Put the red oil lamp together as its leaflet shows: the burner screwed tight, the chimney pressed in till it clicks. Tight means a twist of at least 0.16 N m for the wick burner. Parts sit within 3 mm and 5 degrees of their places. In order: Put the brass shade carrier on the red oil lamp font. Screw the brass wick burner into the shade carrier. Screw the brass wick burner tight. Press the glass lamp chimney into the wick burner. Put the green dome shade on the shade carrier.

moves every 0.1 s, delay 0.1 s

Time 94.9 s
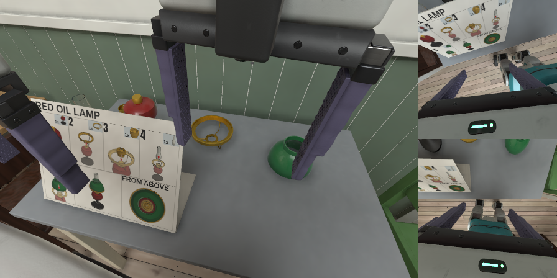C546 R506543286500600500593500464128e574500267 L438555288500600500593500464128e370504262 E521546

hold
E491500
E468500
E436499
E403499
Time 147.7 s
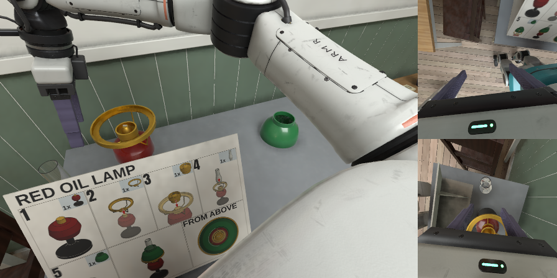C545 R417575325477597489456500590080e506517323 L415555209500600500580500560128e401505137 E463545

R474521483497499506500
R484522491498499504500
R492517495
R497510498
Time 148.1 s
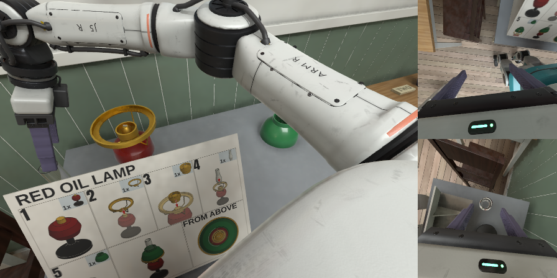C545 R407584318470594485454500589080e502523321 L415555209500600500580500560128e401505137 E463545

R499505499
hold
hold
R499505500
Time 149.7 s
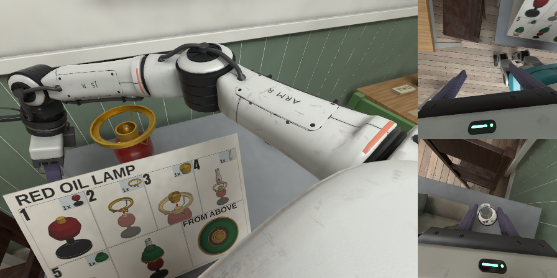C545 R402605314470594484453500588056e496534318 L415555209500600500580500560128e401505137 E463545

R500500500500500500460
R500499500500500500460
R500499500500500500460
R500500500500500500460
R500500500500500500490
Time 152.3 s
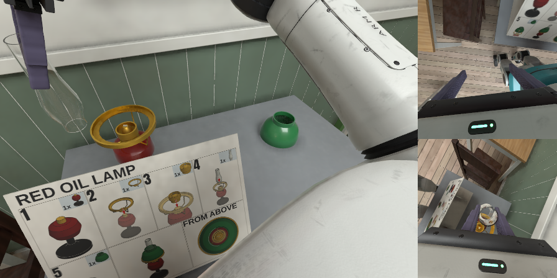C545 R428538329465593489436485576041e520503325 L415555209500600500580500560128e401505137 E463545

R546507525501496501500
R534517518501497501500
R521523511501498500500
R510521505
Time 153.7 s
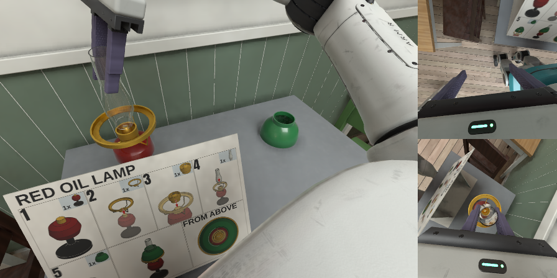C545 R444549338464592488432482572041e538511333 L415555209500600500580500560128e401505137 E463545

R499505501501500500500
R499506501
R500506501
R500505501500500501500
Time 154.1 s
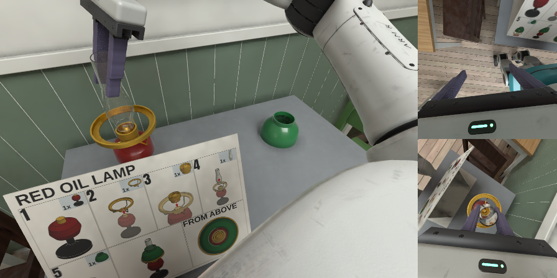C545 R443552338464592489432482571041e539512333 L415555209500600500580500560128e401505137 E463545

R500504500
R501503498
R502502497
R503502497
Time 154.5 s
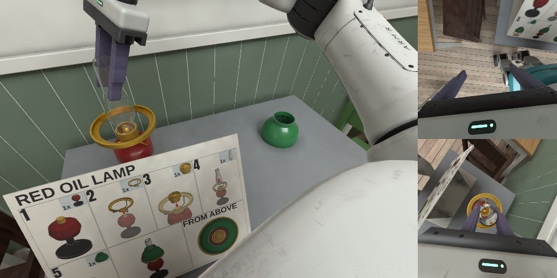C545 R444553338463592489433481571041e540513334 L415555209500600500580500560128e401505137 E463545

R502502499499500499500
R499501501498500498500
R498501502498500497500
R497501503497500497500
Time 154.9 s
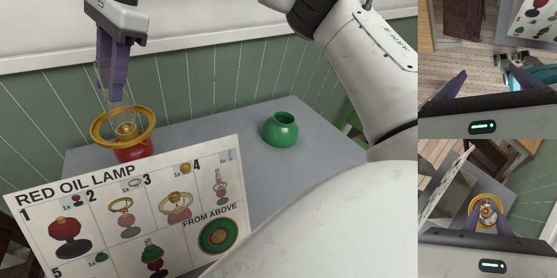C545 R443554338465593487432484572041e538513334 L415555209500600500580500560128e401505137 E463545

R497500503497501497500
R497500503497501497500
R497500503498500497500
R497500503498500497500
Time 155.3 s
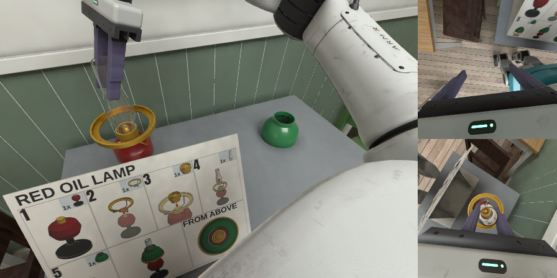C545 R442554339469594483432491573041e533512333 L415555209500600500580500560128e401505137 E463545

R497500504498500498500
R497500504498500498500
R497500504498500498500
R497500504498500497500
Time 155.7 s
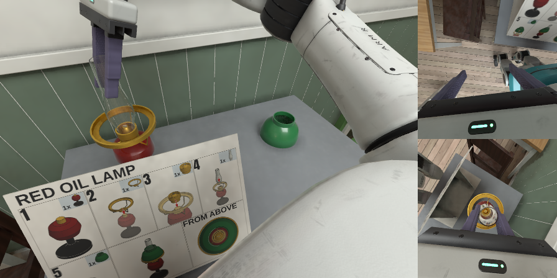C545 R441554341472594479431496573041e527512331 L415555209500600500580500560128e401505137 E463545

R498502503
R499504502
R500505501
R500505502
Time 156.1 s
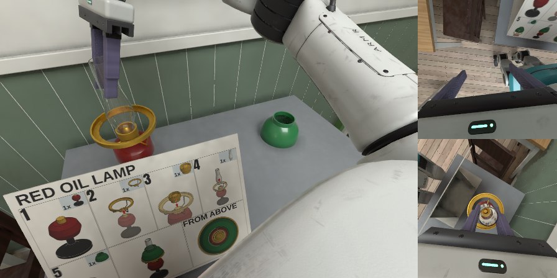C545 R440555341474594477432499573041e525513331 L415555209500600500580500560128e401505137 E463545

R499505501
hold
hold
R500500501
hold
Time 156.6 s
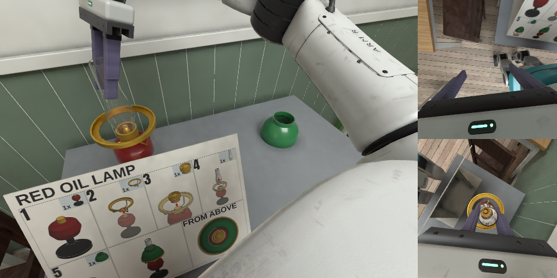C545 R440555341474594477431499573041e525513331 L415556209500600500580500560128e401505137 E463545

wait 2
R500500501501500500524
R500501501500500500500
hold
R500500500
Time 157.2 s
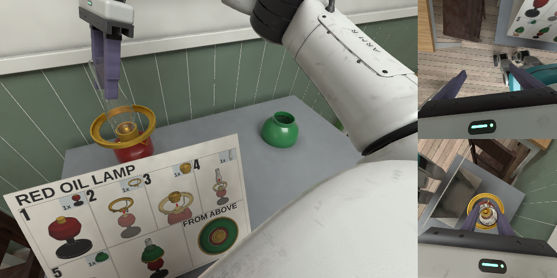C545 R440556341475594477432499573065e525513331 L415555209500600500580500560128e401505137 E463545

hold
R501497501
R502492503
R506480506
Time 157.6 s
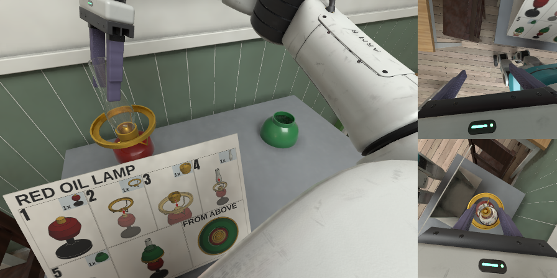C545 R441555342474594477432499573065e525512331 L415555209500600500580500560128e401505137 E463545

R510466509
R513460511
R516461511501501500505
R523475513501502500500
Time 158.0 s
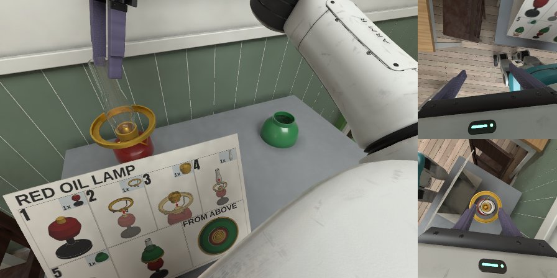C545 R445540346474594477432499573065e524505327 L415555209500600500580500560128e401505137 E463545

R533494515500503499511
R541512518500504499500
R546523519500505499506
R549527518500506499500
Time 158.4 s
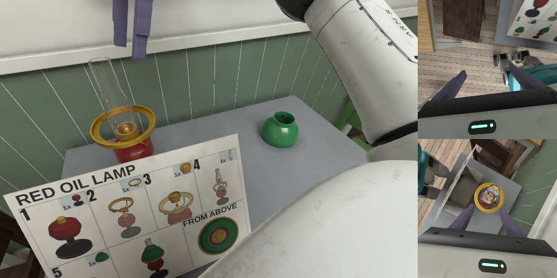C545 R460539353474594480436498577082e540508332 L415555209500600500580500560128e401505137 E463545

R550528518501506499506
R550528518501506499500
R550528518500506498506
R549527519500506498500
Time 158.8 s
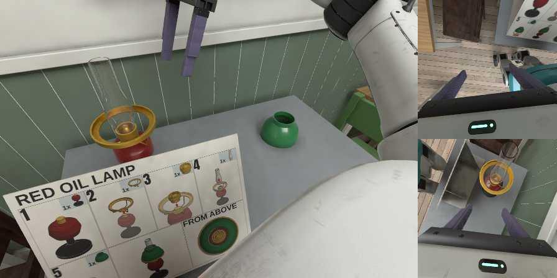C545 R482552361473595484443498582094e562516334 L415555209500600500580500560128e401505137 E463545

R549527518500507498505
R549527518500507498500
R549528518500507498506
R550528519501507498500
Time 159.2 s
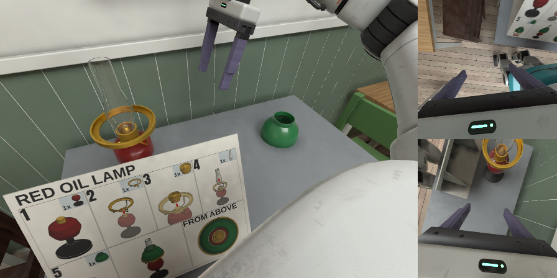C545 R504564369474595486452499588105e578523331 L415555209500600500580500560128e401505137 E463545

R550528519501507499505
R550527519500507499500
R549527518500507498500e522507487
R549527518500506498500
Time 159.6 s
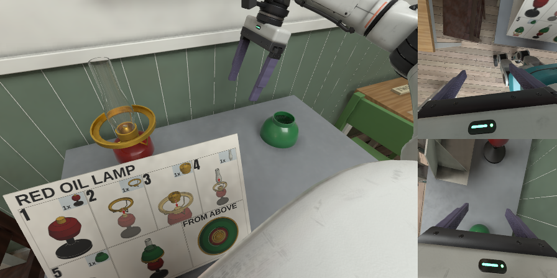C545 R526576378474596490462499592110e589528325 L415555209500600500580500560128e401505137 E463545

R549527519501506498500
R550528518501506498500
R550527518501506499500
R547528518500506499500
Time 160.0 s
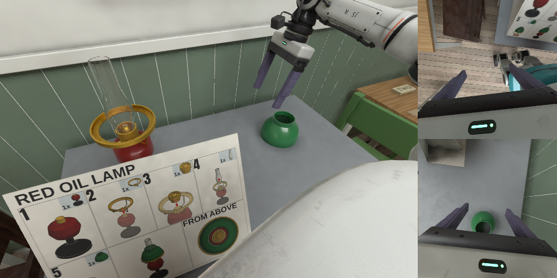C545 R548588386475597493470500596110e595531322 L415555209500600500580500560128e401504137 E463545

R542530516500505498500
R532531512501503498500
R519530507501502499500
R508525503
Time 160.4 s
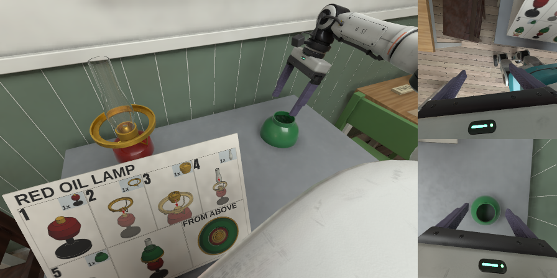C545 R564601392476597494476500597110e595534322 L415555209500600500580500560128e401504137 E463545

R502517502
R499508501
R499503500
hold
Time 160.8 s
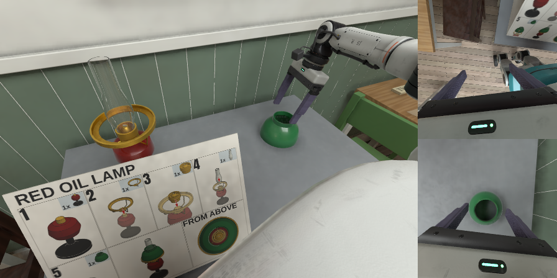C545 R565608392476597494477500597110e595535322 L415555209500600500580500560128e401504137 E463545

hold
R500500500
R500504500
R500510499500501500490
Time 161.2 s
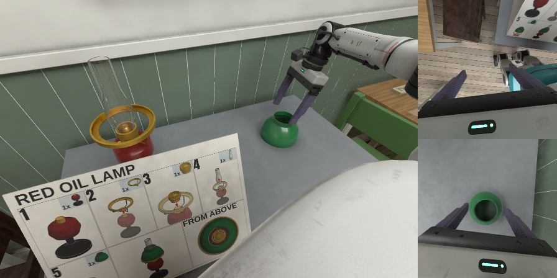C545 R565609392476597495477500597110e595535322 L415555209500600500580500560128e401504137 E463545

R500514499
R501515499500500499485
R501512499
R500507499500500500500
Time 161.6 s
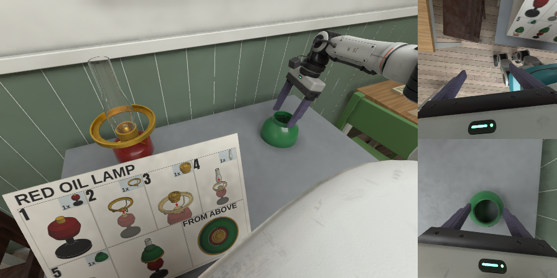C545 R566614392477597495477500597095e594537322 L415555209500600500580500560128e401504137 E463545

R500503499
hold
hold
R500500501500500500460
R500500501500500500460
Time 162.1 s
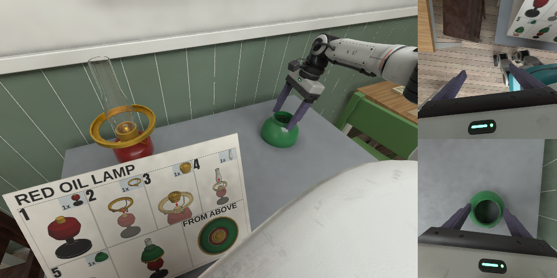C545 R566615392477597495478500597095e595537322 L415555209500600500580500560128e401504137 E463545

R500500500500500500460
R500500500500500500460
R500500500500500500490
R500500500500500500490
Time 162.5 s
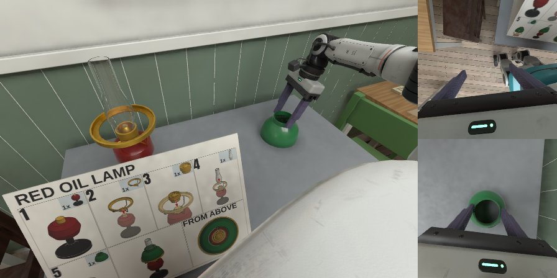C545 R566615392477597495478500597080e594537322 L415555209500600500580500560128e401504137 E463545

R500500500500500500490
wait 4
R499493500
R497484499
R490470496
R481460492500501500500
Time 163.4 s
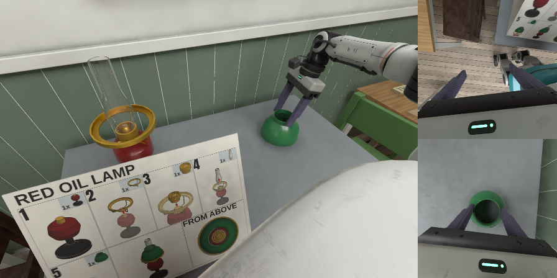C545 R565611391477597494478500597080e596535321 L415555209500600500580500560128e401504137 E463545

R471455489500502500500
R464455486500502501500e501489498
R460456485500502501500e498489502
R460456484499502501500e494490504
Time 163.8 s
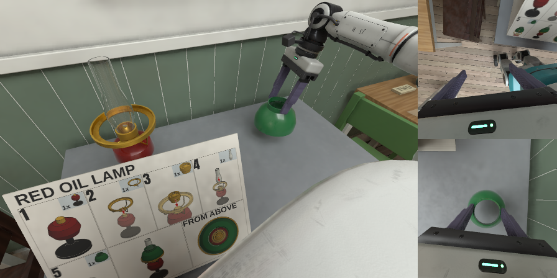C545 R551592386477597496480499598080e597531320 L415555209500600500580500560128e401504137 E463545

R460456484499502501500
R460456485500502500500
R461456485500502500500
R461456485500502501500
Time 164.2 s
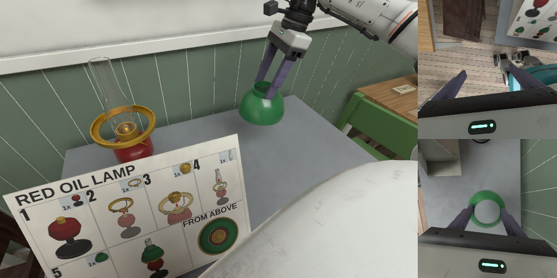C545 R534573379477597497484500599080e592527324 L415555209500600500580500560128e401505137 E463545

R461456485500503501500
R461456485500503500500
R460456485500502500500
R460455485500502501500e471476508
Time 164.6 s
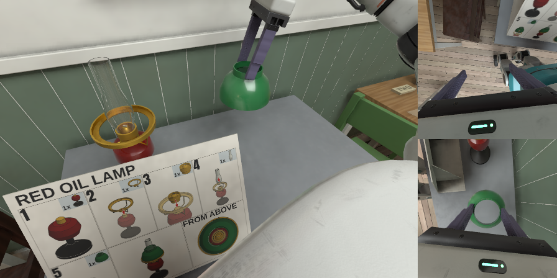C545 R517553373477597498488500599080e581519329 L415555209500600500580500560128e401505137 E463545

R461456485500503501500e470472505
R461456485500503500500e468466500
R461456485500503500500e467459494
R460456485500503500500e466456488
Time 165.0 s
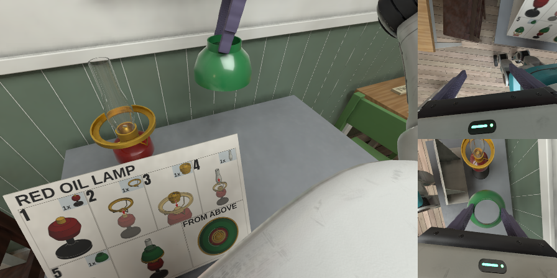C545 R499534366476597498492501600080e566504329 L415555209500600500580500560128e401504137 E463545

R459457484501503500500e463459486
R458460484501503500500e459463483
R454466483501503501500e455470482
R451471481501503501500e450479483
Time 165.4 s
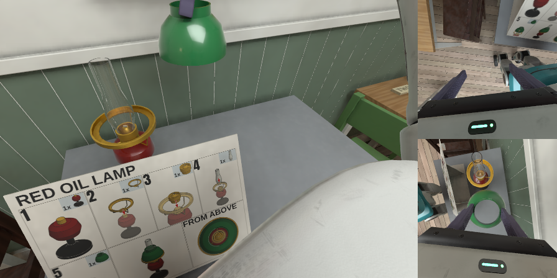C545 R481516359477597499497501600080e548488322 L415556209500600500580500560128e401505137 E463545

R448479480e447487483
R446487479500502500500e445492481
R446496480500503500500e447499479
R450502481
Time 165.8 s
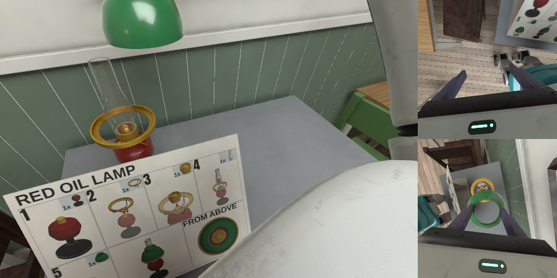C545 R458509349476597500501501600080e523484313 L415556209500600500580500560128e401505137 E463545

R459506484
R469508488501501501500
R483509494
R494509498
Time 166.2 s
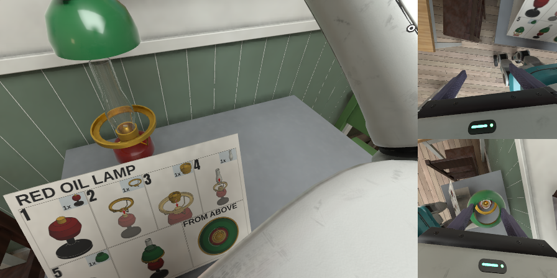C545 R441512343476597501503499600080e512486308 L415556209500600500580500560128e401505137 E463545

R499505500499500500500
hold
hold
hold
